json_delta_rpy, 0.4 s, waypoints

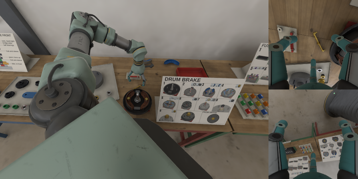R 363 -405 458, 0 0 -100, 0 100 0, 142, tips 0 -82 147, 71 41 147, -71 41 147. L 441 424 85, 0 0 -100, -7 -100 0, 100, tips 0 62 147, 49 -28 147, -49 -28 147. Base. Head 48 54. Camera 74 54 676, 39 44 -81, 74 -67 0

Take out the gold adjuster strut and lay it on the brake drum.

{"right": {"position": {"x": 0.1, "y": 0.0, "z": 0.0}}, "left": {"position": {"x": 0.0, "y": -0.1, "z": 0.0}, "grip": 0.48, "thumb": {"thumb_x": 0.0, "thumb_y": -14.0, "thumb_z": 0.0}, "index": {"index_x": -16.2, "index_y": 9.7, "index_z": -8.2}, "middle": {"middle_x": 16.5, "middle_y": 9.7, "middle_z": -8.2}}, "base": {"forward": 0.0, "left": 0.1, "turn_left": 0.0}}
